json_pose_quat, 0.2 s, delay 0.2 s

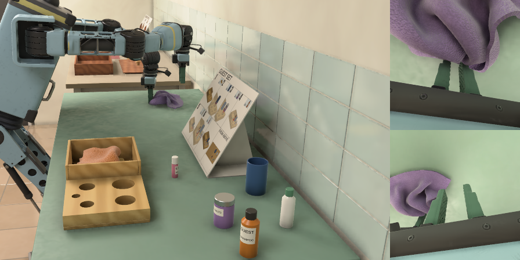R 647 -81 945, 1 0 -100, -14 -99 0, 28. L 534 69 815, 0 -1 -100, -29 -96 1, 15. Base. Camera 89 -1986 1391, 29 90 -33, 95 -30 2
{"right": {"position": [0.647, -0.081, 0.945], "rotation": [0.002, -0.998, 0.069, -0.003], "gripper": 0.028}, "left": {"position": [0.534, 0.069, 0.815], "rotation": [0.003, 0.989, -0.147, -0.002], "gripper": 0.015}, "base": [0.000, 0.000, 0.000]}

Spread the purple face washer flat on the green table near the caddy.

{"left": {"position": [0.532, 0.065, 0.811], "rotation": [0.002, 0.989, -0.148, -0.002], "gripper": 0.000}}
